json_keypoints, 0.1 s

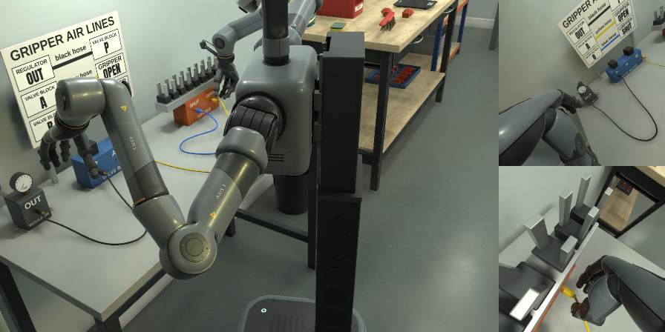R 363 -569 929, 30 43 -85, -34 -79 -52, 26, tips 17 26 123, 25 68 125, 6 68 124, -13 40 66. L 458 298 1137, 0 1 -100, -91 42 0, 96, tips 17 13 122, 29 -106 123, 6 -107 125, -18 -107 121. Base. Camera -122 1115 1687, 19 -83 -53, -98 -19 -6
{"right": {"points": [327.2, -620.6, 1031.0, 371.0, -551.0, 940.7, 355.4, -587.3, 916.9], "thumb": [16.7, 25.5, 123.3], "index": [25.4, 68.0, 124.6], "middle": [5.6, 68.2, 124.4], "ring": [-13.1, 40.0, 66.4]}, "left": {"points": [458.0, 297.6, 1257.3, 405.1, 322.5, 1137.6, 510.4, 273.9, 1137.1], "thumb": [16.8, 12.6, 122.0], "index": [29.1, -106.0, 123.5], "middle": [5.6, -106.9, 124.6], "ring": [-18.0, -107.0, 121.0]}, "base": [0.0, 0.0, 0.000]}

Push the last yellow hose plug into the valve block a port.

{"right": {"points": [297.1, -598.7, 1045.8, 340.3, -529.5, 954.8, 324.6, -565.9, 931.3], "thumb": [16.6, 25.5, 123.3], "index": [25.6, 68.5, 124.8], "middle": [5.6, 68.5, 124.6], "ring": [-13.3, 40.7, 66.1]}, "left": {"points": [457.4, 297.9, 1257.6, 404.6, 322.8, 1137.8, 509.9, 274.1, 1137.4]}}
